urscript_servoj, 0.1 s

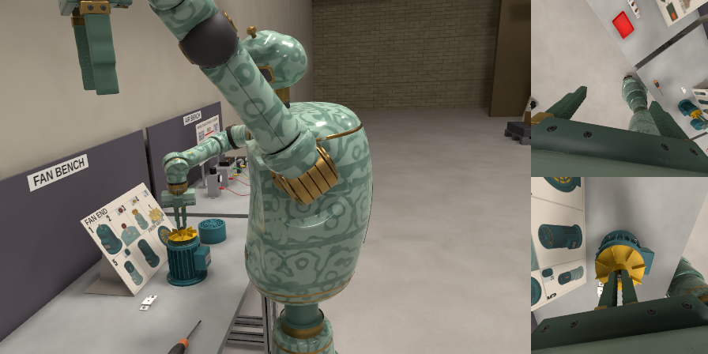R joints 48 77 -62 124 -138 98 -74, 334 -352 198, 1 0 -100, -100 0 -1, 9. L joints 150 6 97 46 -38 164 63, 337 509 718, 0 0 -100, 33 -94 0, 110. Torso joints 452. Base. Camera 226 1000 732, -14 -95 -28, -99 16 -5
servoj([0.8335, 1.3372, -1.0823, 2.1724, -2.4017, 1.7145, -1.2836]) # right
rq_move(234) # right
servoj([2.6170, 0.1053, 1.6965, 0.7949, -0.6559, 2.8670, 1.0990]) # left
rq_move(0) # left
set_torso([0.452])
set_base([0.000, 0.000, 0.0000])

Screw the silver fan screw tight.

servoj([0.7830, 1.3308, -1.0251, 2.1685, -2.4096, 1.7288, -0.8191]) # right
rq_move(255) # right
servoj([2.6165, 0.1062, 1.6978, 0.7928, -0.6572, 2.8683, 1.0995]) # left
set_base([0.000, 0.000, 0.0003])
